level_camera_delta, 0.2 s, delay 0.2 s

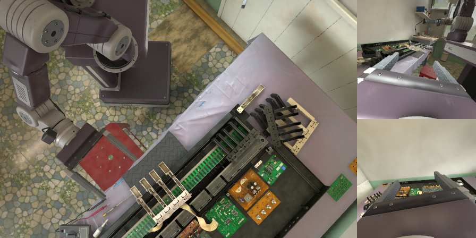R -148 688 -53, 77 11 -63, -63 -8 -78, 110. L 187 879 552, -34 7 -94, -94 9 34, 110. Camera 1098, 1 99 13, 100 -1 0

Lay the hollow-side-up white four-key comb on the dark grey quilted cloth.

R516583482523507520461 L500500500
